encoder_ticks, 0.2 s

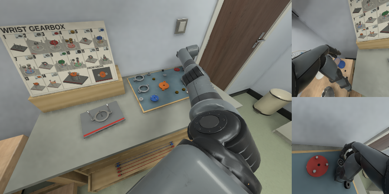R joints 50 62 -9 19 34 -54 24, 534 -816 8, 0 -2 -100, 50 -87 2, 19, tips 17 22 107, 26 71 109, 6 44 75, -13 40 67. L joints 89 87 -48 111 -96 103 -115, 479 218 292, 0 0 -100, -92 -40 0, 96, tips 17 13 122, 29 -106 123, 6 -107 125, -18 -107 121. Torso joints 584. Base. Head -38 45. Camera 113 -50 461, 55 -44 -71, -62 -78 0
2618,2753,1941,2269,2433,1432,2319,19,17,22,107,26,71,109,6,44,75,-13,40,67,3065,3040,1505,3315,951,3218,741,96,17,13,122,29,-106,123,6,-107,125,-18,-107,121,584,0,0,2048,1611,2560

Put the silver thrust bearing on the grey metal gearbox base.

2633,2752,1914,2247,2451,1444,2314,13,17,25,108,26,67,110,6,44,75,-13,40,67,3066,3037,1505,3313,950,3219,741,96,17,13,122,29,-106,123,6,-107,125,-18,-107,121,584,0,0,2048,1611,2560
